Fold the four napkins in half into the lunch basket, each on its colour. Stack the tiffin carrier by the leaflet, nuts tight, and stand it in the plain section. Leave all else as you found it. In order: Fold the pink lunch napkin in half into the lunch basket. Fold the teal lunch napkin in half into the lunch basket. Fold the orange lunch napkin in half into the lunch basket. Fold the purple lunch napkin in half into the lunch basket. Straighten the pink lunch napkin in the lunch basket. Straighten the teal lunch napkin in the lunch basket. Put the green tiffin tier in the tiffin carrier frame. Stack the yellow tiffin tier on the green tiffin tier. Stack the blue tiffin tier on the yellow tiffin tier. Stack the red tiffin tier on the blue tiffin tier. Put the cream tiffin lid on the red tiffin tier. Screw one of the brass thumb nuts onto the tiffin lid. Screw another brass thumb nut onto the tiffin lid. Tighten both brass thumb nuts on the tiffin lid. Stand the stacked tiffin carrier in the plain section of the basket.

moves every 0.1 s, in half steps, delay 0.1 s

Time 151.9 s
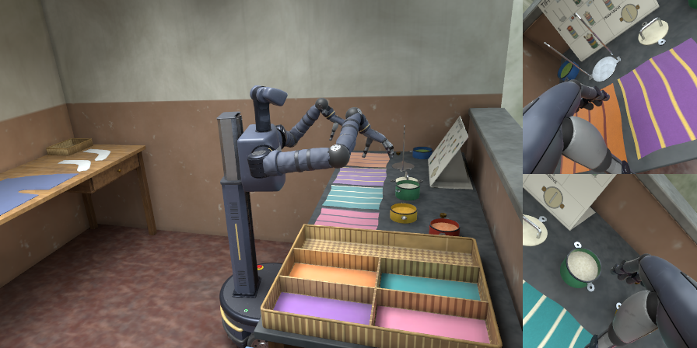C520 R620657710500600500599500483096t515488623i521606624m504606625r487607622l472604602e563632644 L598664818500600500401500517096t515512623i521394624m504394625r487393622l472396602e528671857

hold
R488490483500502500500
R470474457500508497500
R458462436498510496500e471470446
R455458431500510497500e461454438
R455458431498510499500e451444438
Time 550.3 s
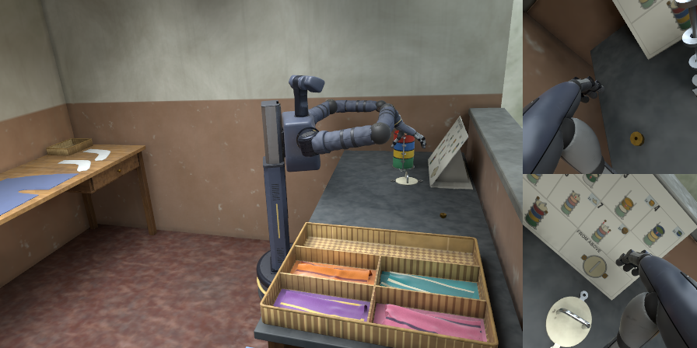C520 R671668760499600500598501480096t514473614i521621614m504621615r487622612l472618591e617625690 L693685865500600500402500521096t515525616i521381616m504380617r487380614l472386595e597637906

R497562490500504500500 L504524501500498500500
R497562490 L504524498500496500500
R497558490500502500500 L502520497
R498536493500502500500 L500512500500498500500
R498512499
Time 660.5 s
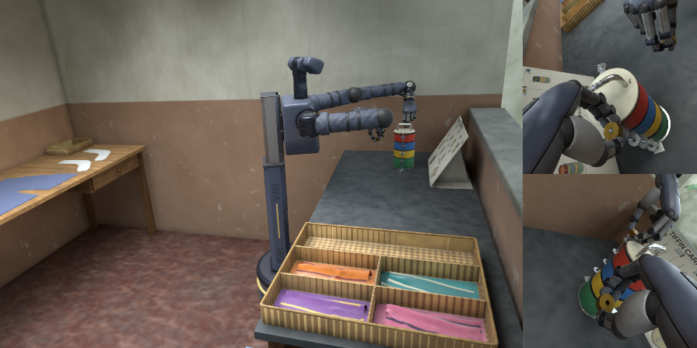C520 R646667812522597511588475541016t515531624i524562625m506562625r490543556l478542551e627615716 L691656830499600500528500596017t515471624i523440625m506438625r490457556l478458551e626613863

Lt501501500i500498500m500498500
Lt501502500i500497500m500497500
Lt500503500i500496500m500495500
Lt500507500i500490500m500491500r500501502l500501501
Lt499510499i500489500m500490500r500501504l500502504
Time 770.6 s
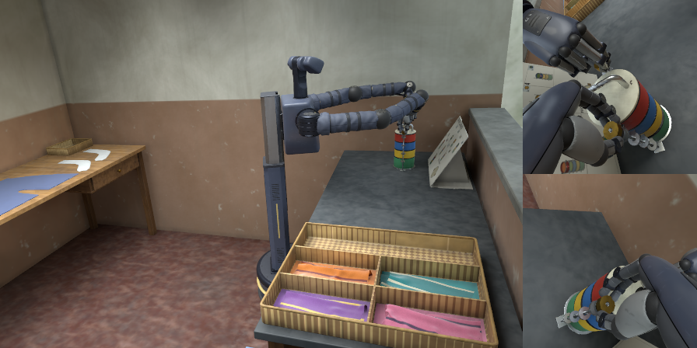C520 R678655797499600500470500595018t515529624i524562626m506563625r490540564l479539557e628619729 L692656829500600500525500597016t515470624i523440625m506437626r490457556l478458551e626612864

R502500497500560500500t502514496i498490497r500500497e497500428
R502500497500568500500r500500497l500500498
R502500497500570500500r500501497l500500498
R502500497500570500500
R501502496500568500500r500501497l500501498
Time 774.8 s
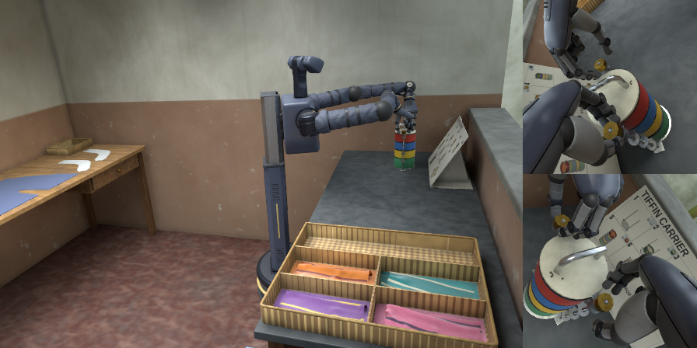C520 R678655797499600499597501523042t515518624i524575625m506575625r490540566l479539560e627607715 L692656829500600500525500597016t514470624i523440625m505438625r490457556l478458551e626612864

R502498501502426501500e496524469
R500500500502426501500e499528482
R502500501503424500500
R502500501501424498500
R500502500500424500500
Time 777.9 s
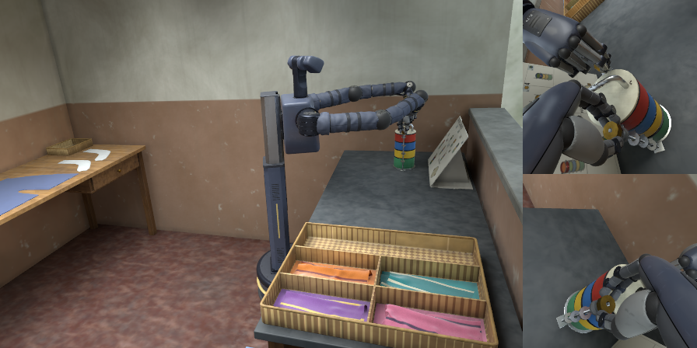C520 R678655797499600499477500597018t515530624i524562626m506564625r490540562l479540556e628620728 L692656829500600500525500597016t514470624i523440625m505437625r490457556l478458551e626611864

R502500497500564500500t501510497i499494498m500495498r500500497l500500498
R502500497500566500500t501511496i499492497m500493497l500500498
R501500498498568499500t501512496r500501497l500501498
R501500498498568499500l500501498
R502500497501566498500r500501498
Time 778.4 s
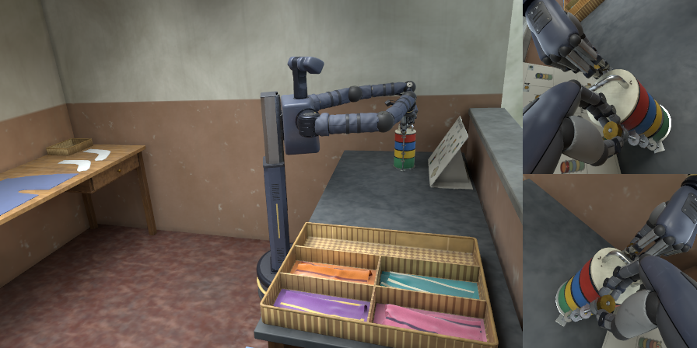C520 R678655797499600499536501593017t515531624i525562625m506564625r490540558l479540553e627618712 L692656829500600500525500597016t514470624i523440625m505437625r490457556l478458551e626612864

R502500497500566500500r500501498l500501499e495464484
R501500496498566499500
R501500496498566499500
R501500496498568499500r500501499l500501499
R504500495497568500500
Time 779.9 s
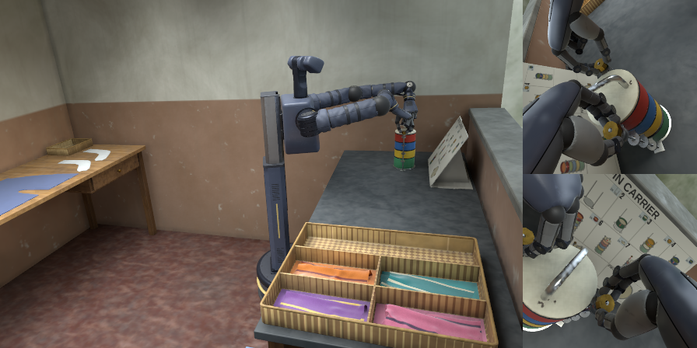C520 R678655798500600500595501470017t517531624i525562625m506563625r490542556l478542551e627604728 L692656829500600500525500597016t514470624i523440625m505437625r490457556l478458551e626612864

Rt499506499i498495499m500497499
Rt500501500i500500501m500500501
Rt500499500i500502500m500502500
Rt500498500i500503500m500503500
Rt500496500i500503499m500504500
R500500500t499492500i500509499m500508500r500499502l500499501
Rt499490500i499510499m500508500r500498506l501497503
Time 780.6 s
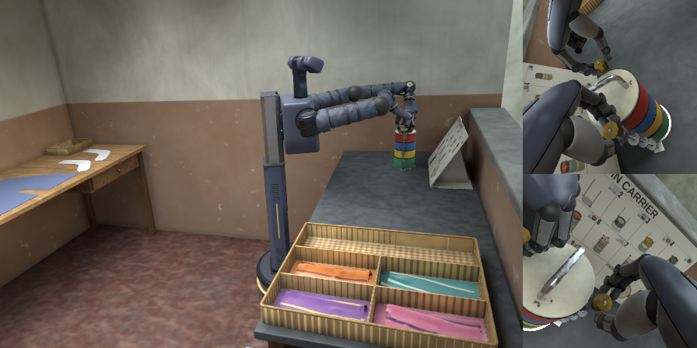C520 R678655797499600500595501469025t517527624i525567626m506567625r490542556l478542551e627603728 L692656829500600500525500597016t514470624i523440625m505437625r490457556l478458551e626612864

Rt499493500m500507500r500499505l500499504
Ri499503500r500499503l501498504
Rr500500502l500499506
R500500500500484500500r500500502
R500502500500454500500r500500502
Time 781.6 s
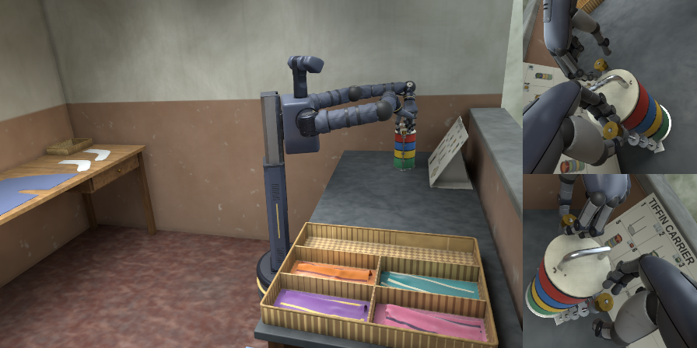C520 R678655797499600499595501532042t515519624i524576625m506575625r490540565l478539559e626606715 L692656829500600500525500597016t514470624i523440625m505437625r490457556l478458551e626611864

R503500500502426501500
R503498500503428500500
R500500500501428498500
R500498500500426500500
R500500500500424500500
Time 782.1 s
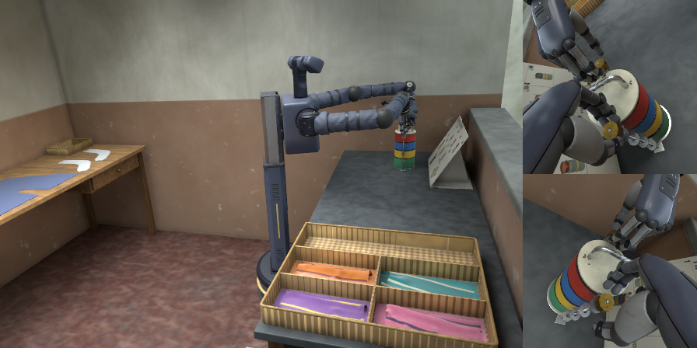C520 R678655797499600499554501584042t515519624i523576625m506575625r490540566l478539559e626613708 L692656829500600500525500597016t514470624i523440625m505437625r490457556l478458551e626612864

R502502501502426501500
R502502501500426500500
R499500502500426500500
R499500502500426500500
R499500502500442500500
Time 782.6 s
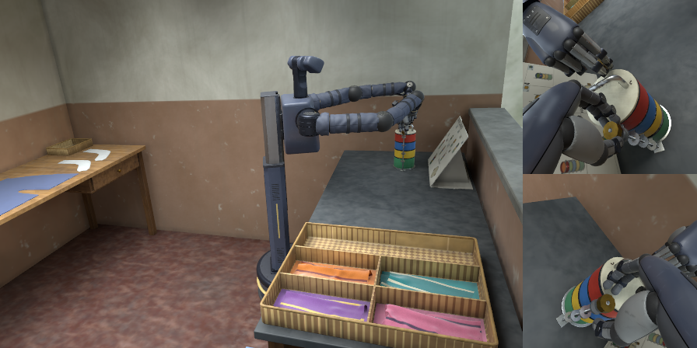C520 R678655797499600500488500599042t515519624i523576625m506575625r490540566l478539559e628620719 L692656829500600500525500597016t514470624i523440625m505437625r490457556l478458551e626611864

R502500501500470500500
hold
R501500498
hold
Rt500504500i500496500m500495500
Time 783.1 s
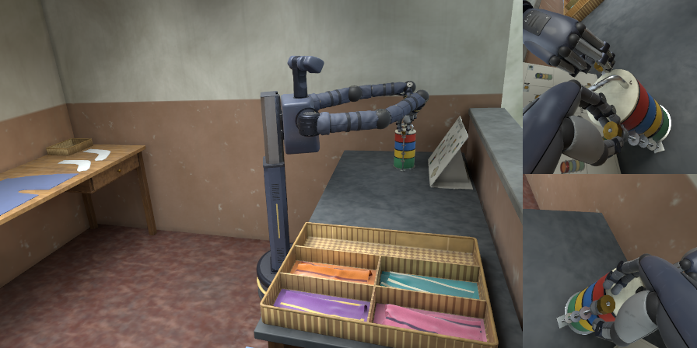C520 R678655797499600500468500595042t515519624i523576625m506575625r490540566l478539559e628619729 L692656829500600500525500597016t514470624i523440625m505437625r490457556l478458551e626612864

hold
Rt500504500i500496500m500495500
Rt499504500i500496500m500495500
Ri500496500m500495500
Rt500503500i500496500m500495500
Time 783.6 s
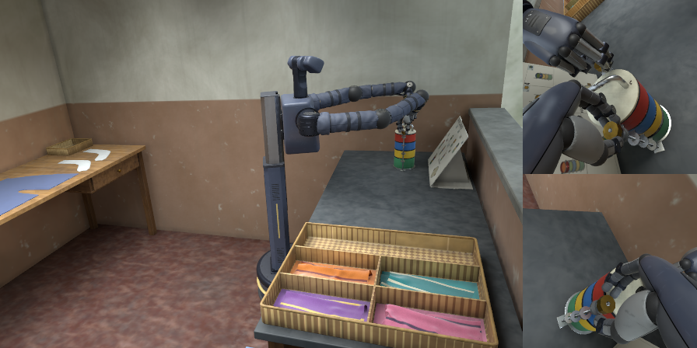C520 R678655797499600500469500595031t515524624i523570625m506569625r490540566l478539559e628619729 L692656829500600500525500597016t514470624i523440625m505437625r490457556l478458551e626612864

Rt500504500i500496500m500495500
Rt500504500i500496500m500499500
Rt500504500i500496500
Rt500504500i500496500
Rt500504500i500496500
Ri500499500m500497499
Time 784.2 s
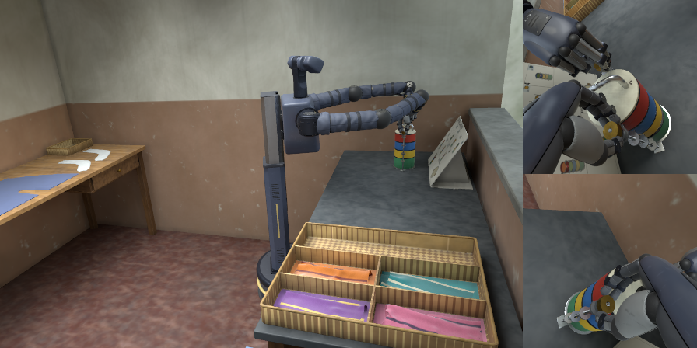C520 R678655797499600500469500595021t515529624i524564626m506566626r490540566l478539559e628619729 L692656829500600500525500597016t514470624i523440625m505437625r490457556l478458551e626612864

Rt501508498i500497499m500494498r500500498l501500498
Rt501513496i499494498m500492497r500500497
R500502500500514500500m500492497l501501497e499498474
R500502500500540500500i499493498m500492497r500500497
R500500500500560500500r500500497l501500498
R503500500500566500500l500500498
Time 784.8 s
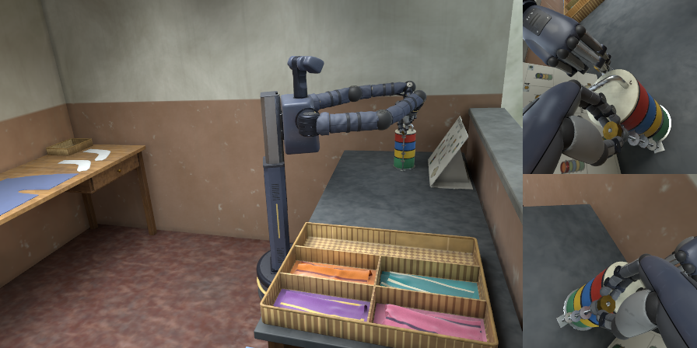C520 R678655797499600499487500599018t514530624i524563625m507565625r490540562l479540556e628619724 L692656829500600500525500597016t514470624i523440625m505437625r490457556l478458551e626612864

R503500500500566500500t503514496m499491497r500500497l500500498
R504500498500566497500l500500498e492476451
R502500497500566497500r500500497l500501498e492466461
R502500497500566500500i498493498l500501498
R504500498500566500500
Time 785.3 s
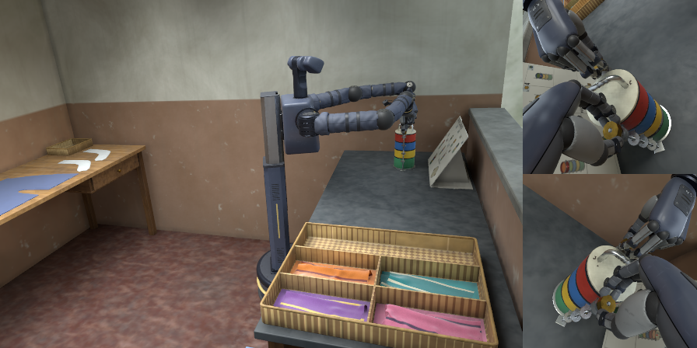C520 R678655797499600500546500589017t515532624i524562625m506565626r491540558l479540553e626615710 L692656829500600500525500597016t514470624i523440625m505437625r490457556l478458551e626612864

R504500498498568499500r499501499l500501499
R504500495498568499500
R504502495497566500500
R504502495497566500500r500501499l500501499
R502500494497568500500e504472538
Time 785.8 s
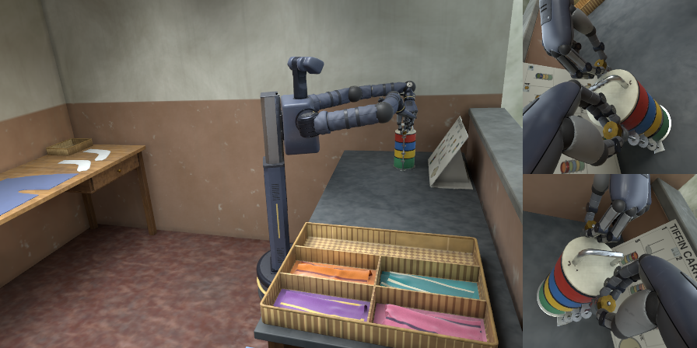C520 R678655798499600500588501547017t515532624i524562625m506565626r490541557l478542552e626607710 L692656829500600500525500597016t514470624i523440625m505437626r490457556l478458551e626612864

R502500494497568500500e503474545
R502502494497568500500t502512497r500502499e504480551
R500502493497568500500e503486555
R500502493497568500500
R500500493497554500500
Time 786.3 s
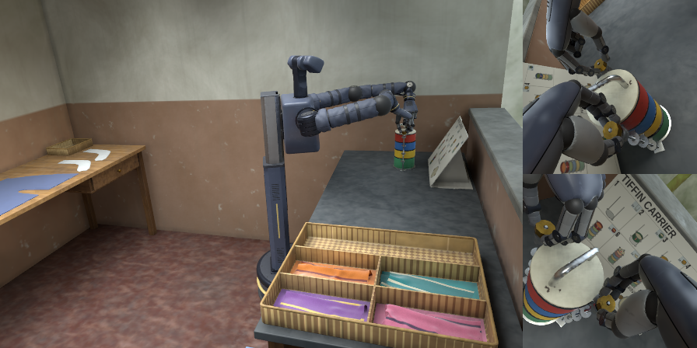C520 R678655798499600501599501488017t515532624i524562625m506565626r490543556l478542551e627602722 L692656829500600500525500597016t514470624i523440625m505437625r490457556l478458551e626611864

R499500492497528500500
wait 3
Rt502506498i499496499m500496498
Rt499500500i500499500m500500501
Rt500498500i500502500m500502500
Rt500497500i500503500m500503500
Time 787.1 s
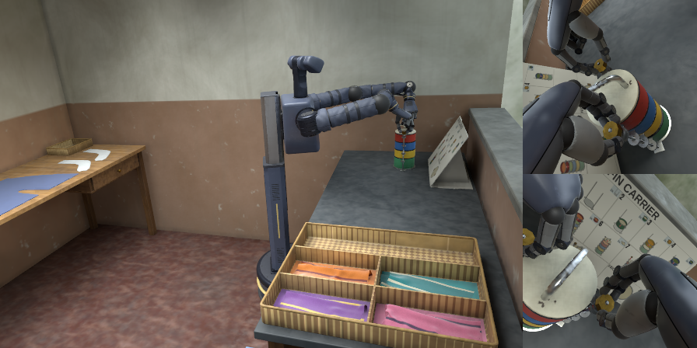C520 R678655797500600501595500470019t514531624i525564626m506565626r490543556l478542551e627602728 L692656829500600500525500597016t514470624i523440625m505437625r490457556l478458551e626611864

R501502496t500497500i499503500m500504500
Rt500492500i499507500m500508500r500499502l500499501
Rt501490500i499510499m500508499r500496504l501497503
Ri500507499m500506499r500499505l501498506
Ri500503500r500499503l500499504
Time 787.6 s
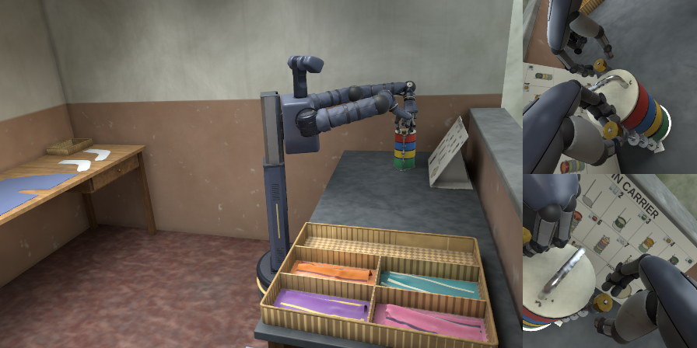C520 R678655797499600500595501470038t514521624i524574625m506574625r490541558l478540553e627602728 L692656829500600500525500597016t514470624i523440625m505437625r490457556l478458551e626611864

Rr500501505l500499502
R500500500500484500500l500500502
R502500501500456500500
R503500500500434500500r500500502l500500503
R501500498502426501500e496508439
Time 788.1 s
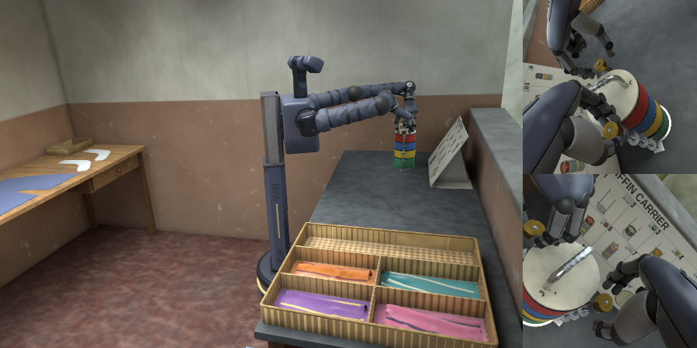C520 R679655797499600499600501490042t515519624i524575626m506575625r490541564l478540557e627602724 L692656829500600500525500597016t514470624i523440625m505437625r490457556l478458551e626611864

R500502500502426501500r500499501e493512442
R502502501502426501500r500499501e495520451
R500502503502426501500e495526456
R500500500503426500500e498528469
R500500500503426500500
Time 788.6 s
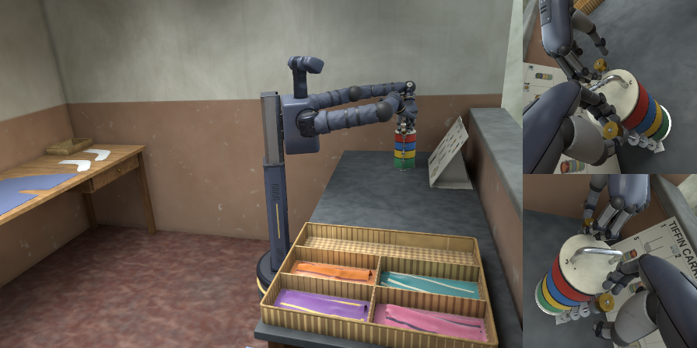C520 R678655797499600499583501556042t515518624i524575626m506575625r490540566l478539559e626606711 L692656829500600500525500597016t514470624i523440625m505437625r490457556l478458551e626612864

R503500500502426501500
R502502501500426500500
R500502503500426500500
R500502500500426500500
R500502500503426500500
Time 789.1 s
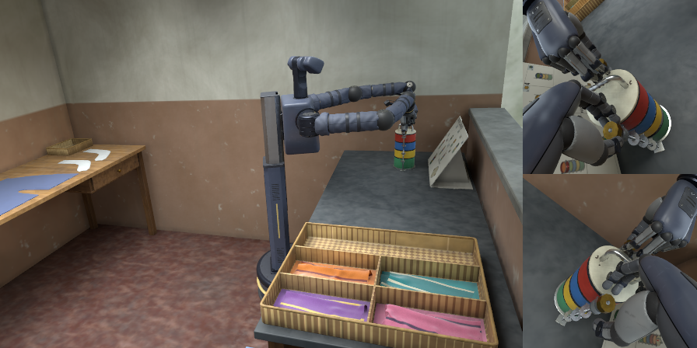C520 R679655797499600499529501596042t515518624i524575626m506575625r490540566l478539559e626616711 L692656829500600500525500597016t514470624i523440625m505437625r490457556l478458551e626612864

R502502501503426500500
R502502501500426500500e507496580
R499502502498442499500
R499500502498472499500
R501500498500492500500
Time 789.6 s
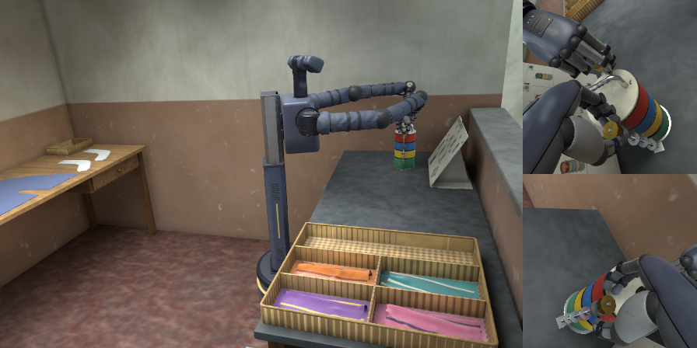C520 R678656797499600500470500595042t515518624i524575626m506575625r490540566l478539559e628619727 L692656829500600500525500597016t514470624i523440625m505437625r490457556l478458551e626611864

hold
hold
hold
Rt500505500i500494500m500496500
hold
Ri500494500m500496500
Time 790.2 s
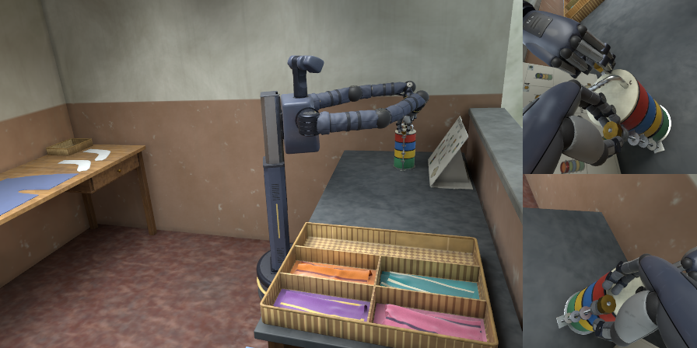C520 R679656797499600500468500595040t515519624i524574626m506575625r490540566l478539559e628618729 L692656829500600500525500597016t514470624i523440625m505437625r490457556l478458551e626611864

Rt500504500i500494500m500496500
Rt500504500i500494500m500496500
Ri500494500m500496500
Rt500504500i500494500m500496500
Rt500504500i500498499m500496500
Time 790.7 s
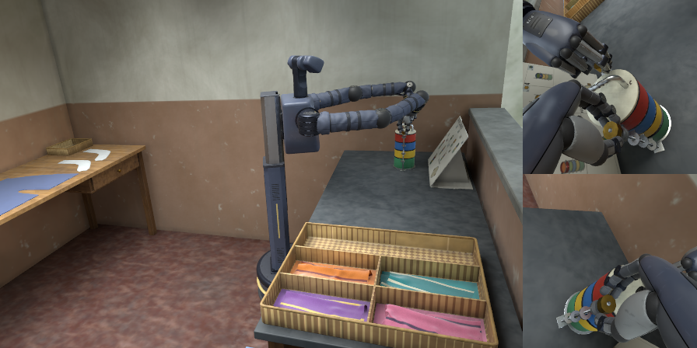C520 R679656797499600500469500595025t515526624i524564626m506568625r490540566l478539559e628618729 L692656829500600500525500597016t514470624i523440625m505437625r490457556l478458551e626611864

Rt500504500i499499499m500496500
Rt500499500m500496500
Rt500503499i499496499m500499499
Rt501511497i499492498m500496498r500500498l501500499
Rt501515496i499491498m500495498r500500497l501500497
hold
Rm500494498r500500497
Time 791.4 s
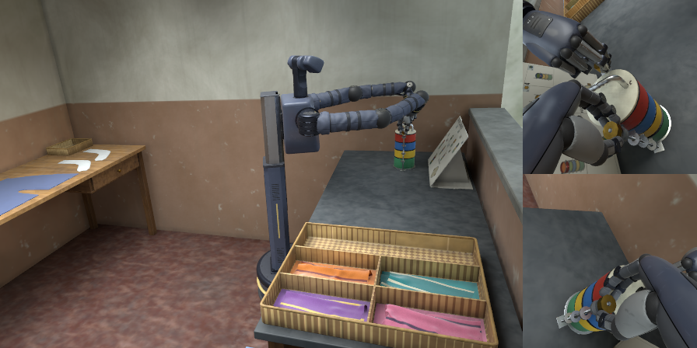C520 R678656797499600500469500595018t515530624i524562625m506564625r490540564l479539557e628618729 L692656829500600500525500597016t514470624i523440625m505437625r490457556l478458551e626611864

Rr500500497l501500498 Lt499491497i500503499m500507497
Rt502514496i498492497m500493497l501501498 Lt500501500i500501500m500501500
Rr500500497l500501498 Lt500502500i500498500m500499500
Rl500500498 Lt500503500i500497500m500497500
Rr500501497l500500498 Lt500503500i500496500m500496500
Lt500507500i500491500m500492500r500501502l500501501
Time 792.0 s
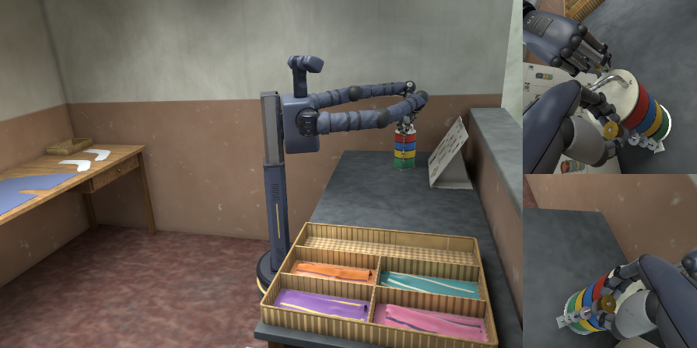C520 R678656797499600500468500595018t515530624i524562625m506564625r491540559l479540554e628618729 L692656829500600500525500597021t514472624i524437625m505435626r490457556l478458551e626611864

Rt502517495i498490497m500493497l500501498 Lt500509500i500488500m500490499r500500504l501503503
Rt502519494m500492497r499501498 Li500491500m501493499r500501504l500501504
Lt501504500l500501503
Rr499501499l500501499 Lr500503504l500501506
Rr500502499 Lr500502504
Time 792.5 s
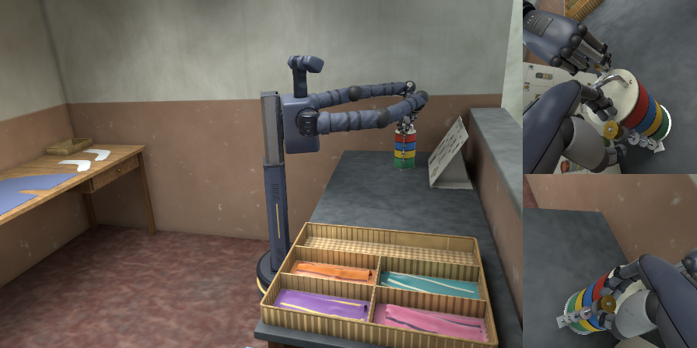C520 R678656797499600500468500595017t515530624i524562625m506564625r490541556l479541551e628618729 L692656829500600500525500597041t514481624i524425625m506425625r490458560l478460554e626611864

Lr500501504
L500500500500484500500r500500502
L500500500500458500500r500500502
L500500503500438500500
L500500503500430500500
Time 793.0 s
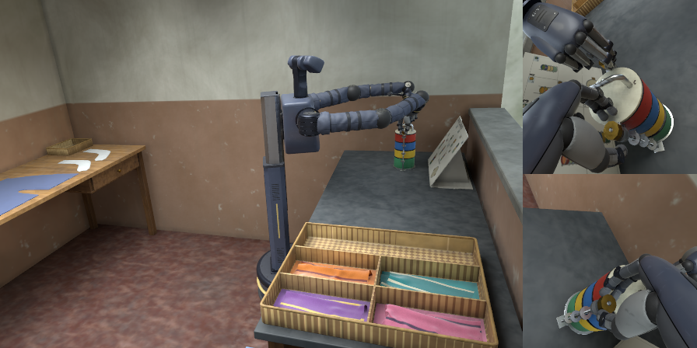C520 R679656797499600500468500595017t515531624i524562625m506564625r490543556l478542551e628618729 L692656829500600500511500599042t515482624i524425625m506425625r490460565l478461559e623611871

L500500500500428500500e460478570
L501500498498428499500e459470557
L500500500498430499500
L500500500498430499500
L500498500498430499500
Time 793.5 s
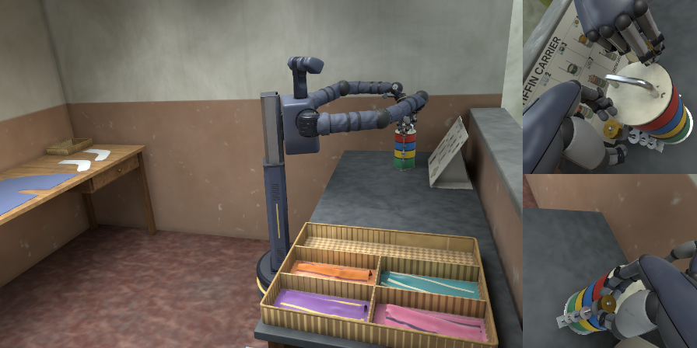C520 R678656797499600500468500595017t514531624i524562625m506564625r490543556l478542551e628619729 L692656829499600501449499586042t515482624i524425625m506425625r490460566l478461559e613606888

L500498500500430500500e482444504
L500498500500430500500e488438489
L501500498500430500500e495440476
L500500500500444500500
L502498501500472500500
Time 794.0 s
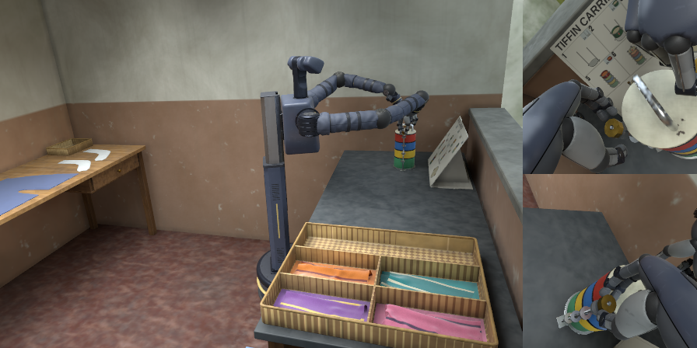C520 R678656797499600500468500595017t514531624i524562625m506564625r490543556l478542551e628619729 L692656829500600500407500538042t515482624i524425625m506425625r490460566l478461559e609592888

L500500500500492500500
hold
hold
Lt500495500i500505500m500504500
Rt503518494
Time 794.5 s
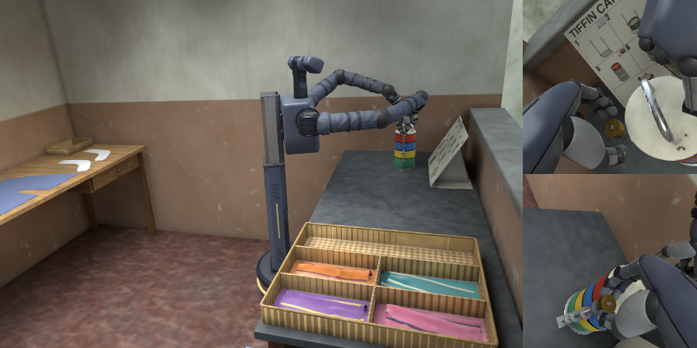C520 R679656797499600500468500595017t514531624i524562625m506564625r490543556l478542551e628619729 L692656829500600500403500526042t515482624i524425625m506425625r490460566l478461559e609589886

Li500505500m500504500
Lt500496500i500505500m500504500
Li500505500m500504500
Lt500496500i500505500m500504500
Lt500496500i500505500m500504500
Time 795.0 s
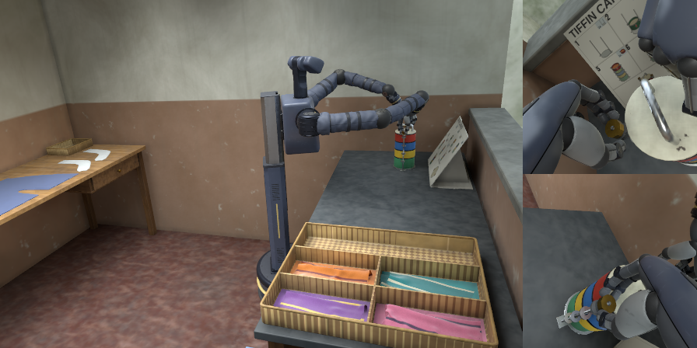C520 R679656797499600500468500595017t515531624i524562625m506564625r490543556l478542551e628619729 L692656829500600500403500526028t515475624i524434625m506432625r490460566l478461559e609589886

Lt500496500i500503500m500504500
Lt500496500i499500500m500504500
Lt500496500m500504500
Lt499500500i500502500m501500500
Lt500493498i500507498m500503498r500500499
Lt501486496i499510497m499507497r500500497l501499498
Lt502481493i498512496m499510496l501499497
Lt501482494r500500497
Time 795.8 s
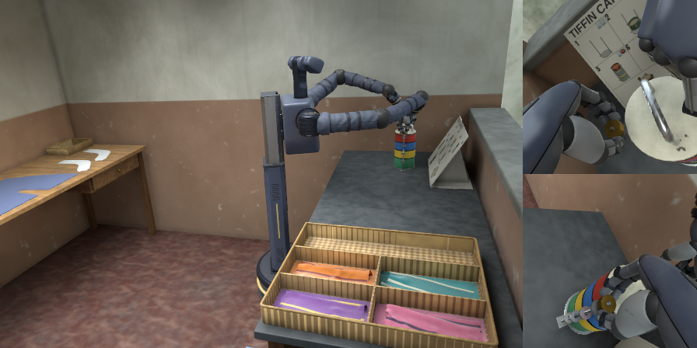C520 R679656797499600500468500595017t515531624i524562625m506564625r490543556l478542551e628619729 L693656829500600500403500526019t515470624i524437625m506436625r490460565l478461559e609589886

Lt501482494r500500497l501500498
L500500500500514500500r500500497l500500498
L500500500500538500500r500500497l500500498
L500500500500554500500r500500497l500500498
L500500500500560500500
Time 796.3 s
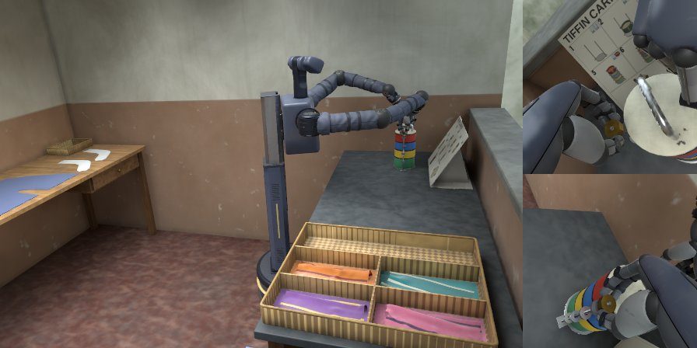C520 R679656797499600500468500595017t515531624i524562625m506564625r490543556l478542551e628619729 L693656829500600501407500538017t516469624i524437625m506437625r490460560l479460555e609592888

L500500500500560500500r500499498l500499498
L500502500500560500500
L500502500500562500500e518536489
L498500499500562500500r500499499l500499499
L498500499500562500500
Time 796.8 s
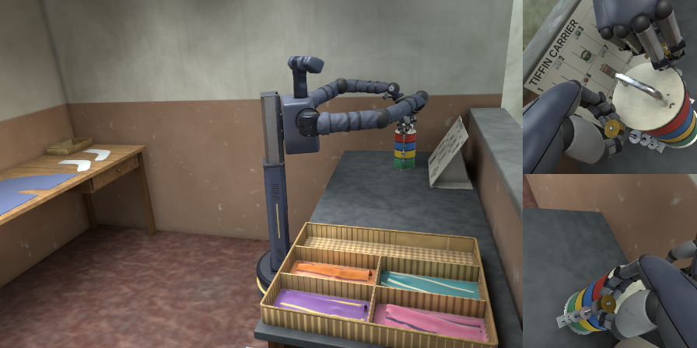C520 R679656797499600500468500595017t515531624i524562625m506564625r490543556l478542551e628619729 L693656829500600500441500581017t516469624i524437625m506437625r490459558l479459552e612604889

L497500500500560500500
L497500500500560500500t500482494r499499499l500499499
L498500499500562500500
L498500499502562501500
L497500500502560501500
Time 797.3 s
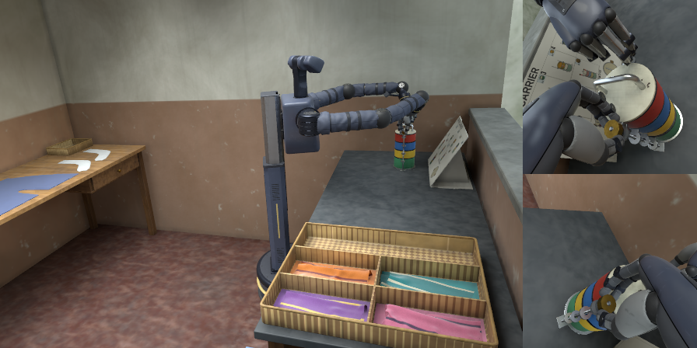C520 R679656797499600500468500595017t515531624i524562625m506564625r490543556l478542551e628618729 L693656829500600500493500600017t516469624i524437625m506437624r490458556l478458551e620611878

L497500500502548501500
hold
L497500500503506500500
hold
hold
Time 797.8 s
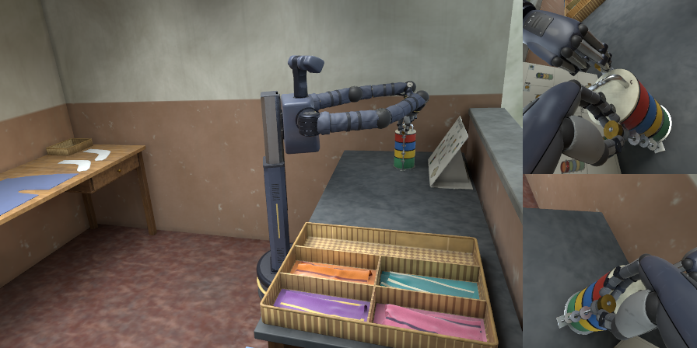C520 R679656797499600500468500595017t515531624i524562625m506564625r490543556l478542551e628618729 L692656829500600500525500597017t516470624i523438625m506437624r490458556l478458551e626612864

Lt499490498i500504499m500504499
Lt500501500i500501500m500501500
Lt500501500i500498500m500498500
Lt500502500i500497500m500497500
Lt500503500i500495500m500496500
Lt500508500i500491500m500492500r500501502l500501501
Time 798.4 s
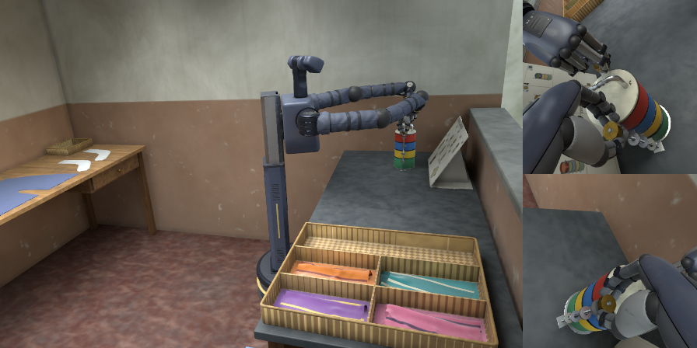C520 R679656797499600500468500595017t515531624i524562625m506564625r490543556l478542551e628618729 L692656829500600500526500597022t515472624i524436625m506435625r490458556l478458551e626612864

Lt500509500i500490500m500491500r501503503l501502504
Lr500501506l500501503
Lr500501504l501502505
L500500500r500500503l500500503
Li500499500r500500502l500500503
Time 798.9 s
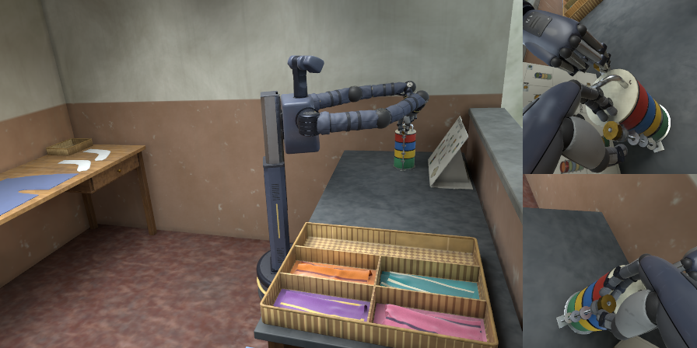C520 R679656797499600500468500595017t515531624i524562625m506564625r490543556l478542551e628618729 L692656829500600501525499597041t515481624i524425625m506425625r490460562l478460556e626612864

Lr500500502l500500502
L502500501500484500500r500500502e491492526
L502500501500458500500r500500502e471488568
L499498502498438499500r500500502l501500501
R499500502 L499498502498430499500
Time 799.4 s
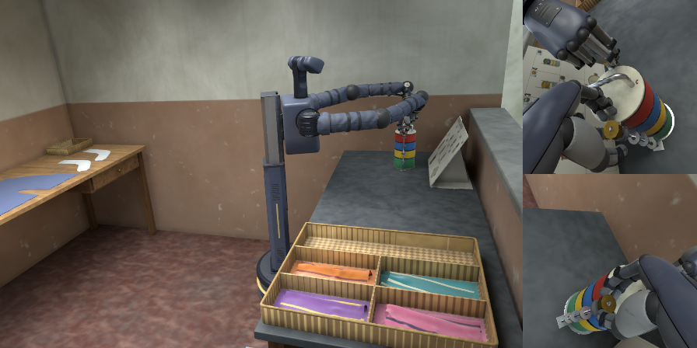C520 R679656797499600500468500595017t515531624i524562625m506564625r490543556l478542551e628619729 L693656829500600501506499600042t515482624i524425625m506425625r490460565l478460558e623611870

L500498500498428499500l500501501
L501500498498428499500l500501501e461472558
L500498500498430499500e465464544
Rt504518495i499490497 L498498499498430499500e470458530
L498500499500430500500e475454516
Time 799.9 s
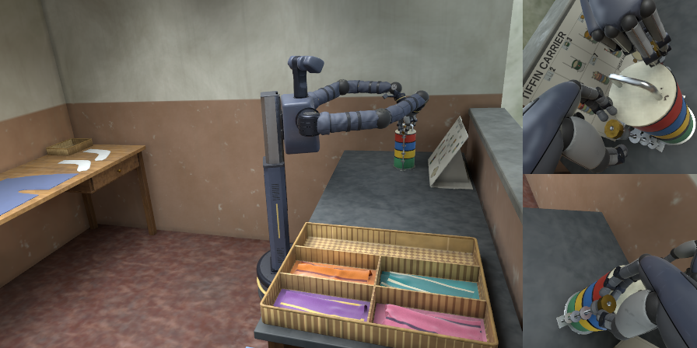C520 R678656797499600500468500595017t515531624i524561625m506564625r490543556l478542551e628619729 L693656829500600501443499582042t515482624i524425625m506425625r490460566l479461560e613605888

Rt504515496i499492498 L500498500500430500500e482446501
Rt503513496i498494498m499494497 L500500500500430500500e487442490
Rt503515495i498493497m499493497 L500498500498430499500e495452484
Rt503517494i498491497m500492497 L500498500498444499500e501476486
Rt503518494 L502500501500472500500
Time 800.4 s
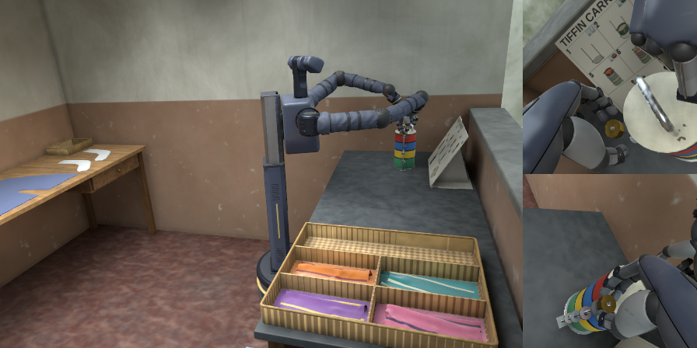C520 R678656797499600500468500595017t515530624i525561625m505563624r490543556l478542551e628619729 L693656830500600500405500532042t515482624i524425625m506425625r490460566l479461560e609591888

L502498501500492500500
hold
L498500499
hold
Rt503515496i498493498m500493497 Lt500495500i500504500m501504500
Rt502513496i498494498m500494497
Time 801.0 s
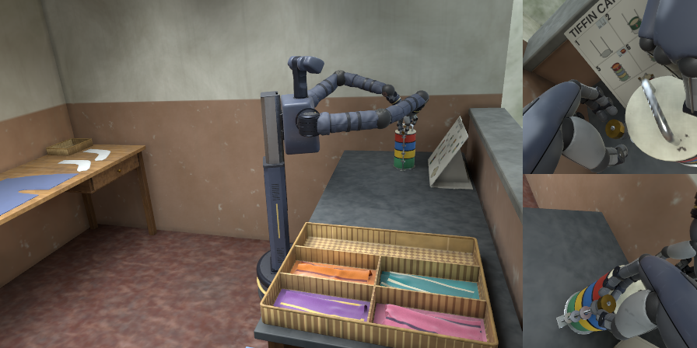C520 R679656797499600500468500595017t515531624i525561625m506564625r490543556l478542551e628619729 L693656830500600500403500525042t515482624i524425625m506425625r490460566l479461560e609591887

Rt503515495i498492497m500493497 Lt500495500i500504500m500504500
Rt503517495i498491497m500492497 Lt500496500i500504500m500504500
Rt503515496i498493498m500493498 Lt500496500i500504500m500504500
Lt500496500i500504500m500504500
Lt500496500i500504500m500504500
